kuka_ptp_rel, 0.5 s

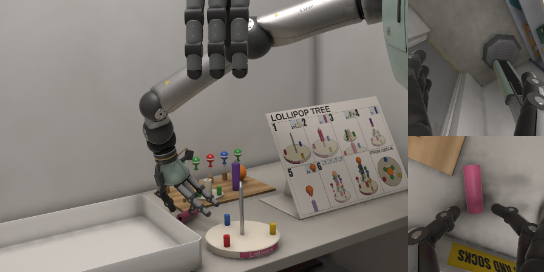R joints 78 12 -135 35 -64 24 -34, 609 -325 41, -16 -19 -97, -91 41 7, 43, tips 0 -31 145, 23 101 131, 0 29 147, -23 101 131. L joints 1 134 13 119 -75 44 -140, 390 403 506, 0 0 -100, 0 -100 0, 126, tips 0 76 145, 23 -74 147, 0 -74 147, -23 -74 147. Torso joints 914. Base. Camera 315 1023 562, 16 -96 -23, -99 -15 -4

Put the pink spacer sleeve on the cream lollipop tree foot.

R: PTP_REL {A1 -3.77, A2 -1.88, A3 0.01, A4 -6.27, A5 0.48, A6 0.95, A7 -2.34}
R: GRIP(36.2)
R: SET_thumb({thumb_x 0.0, thumb_y 0.6, thumb_z 0.1})
R: SET_index({index_x 0.0, index_y 1.0, index_z -1.1})
R: SET_middle({middle_x 0.0, middle_y -1.1, middle_z -0.4})
R: SET_ring({ring_x 0.0, ring_y 1.0, ring_z -1.1})
